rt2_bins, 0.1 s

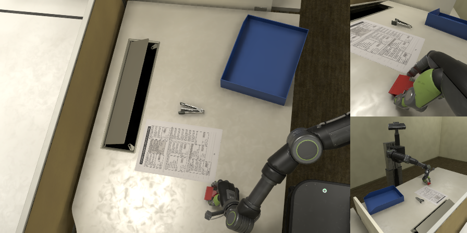R 549 59 22, 50 -2 -86, -3 -100 0, 31, tips 16 16 113, 17 76 113, 6 50 68, -12 46 61, -26 44 56. Camera 468 384 1492, 17 -37 -91, -98 -18 -10

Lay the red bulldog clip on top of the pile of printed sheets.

0 129 128 134 128 128 128 211 128 129 128 128 127 128 128 128 128 128 128 127 128 128 127
